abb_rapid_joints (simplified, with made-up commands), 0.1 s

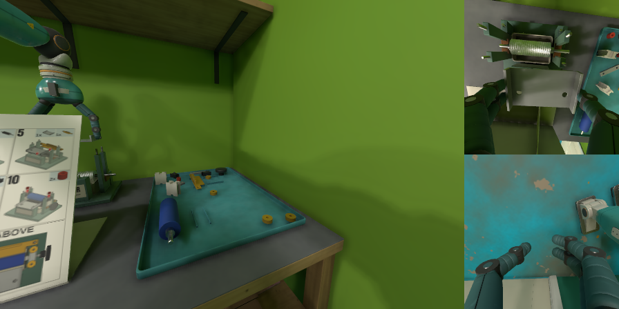R joints -1 34 -76 53 -31 -18 37, -83 -336 346, 0 0 -100, 34 94 0, 33, tips 0 -26 146, 12 24 147, -12 24 147. L joints 88 141 -95 86 -65 81 -56, 145 715 1017, 0 1 -100, 96 -29 0, 105, tips 0 63 146, 12 -60 147, -12 -60 147. Torso joints 449. Base. Head 46 11. Camera 170 67 1047, 68 70 -19, 72 -70 0
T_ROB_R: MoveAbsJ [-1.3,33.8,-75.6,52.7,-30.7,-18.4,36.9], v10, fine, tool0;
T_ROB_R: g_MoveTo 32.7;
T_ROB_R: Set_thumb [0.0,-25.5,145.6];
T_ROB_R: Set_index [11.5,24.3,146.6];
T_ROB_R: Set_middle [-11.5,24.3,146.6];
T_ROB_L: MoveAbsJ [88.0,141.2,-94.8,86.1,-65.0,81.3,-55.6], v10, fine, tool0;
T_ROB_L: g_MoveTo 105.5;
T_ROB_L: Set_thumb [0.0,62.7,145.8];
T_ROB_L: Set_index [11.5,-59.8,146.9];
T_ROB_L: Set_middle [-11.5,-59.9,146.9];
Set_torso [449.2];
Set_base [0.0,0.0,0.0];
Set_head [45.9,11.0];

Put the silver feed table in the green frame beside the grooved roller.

T_ROB_R: MoveAbsJ [-1.3,33.8,-75.6,52.6,-30.7,-18.3,36.9], v10, fine, tool0;
T_ROB_R: g_MoveTo 33.2;
T_ROB_R: Set_thumb [0.0,-25.8,145.7];
T_ROB_R: Set_index [11.5,24.5,147.1];
T_ROB_R: Set_middle [-11.5,24.5,147.1];
T_ROB_L: MoveAbsJ [89.8,142.2,-102.5,84.8,-65.3,76.7,-61.8], v400, fine, tool0;
T_ROB_L: g_MoveTo 90.5;
T_ROB_L: Set_thumb [0.0,27.1,145.2];
T_ROB_L: Set_index [11.5,-31.3,147.0];
T_ROB_L: Set_middle [-11.5,-31.4,147.0];
Set_base [-0.2,0.0,0.0];
Set_head [45.9,10.9];
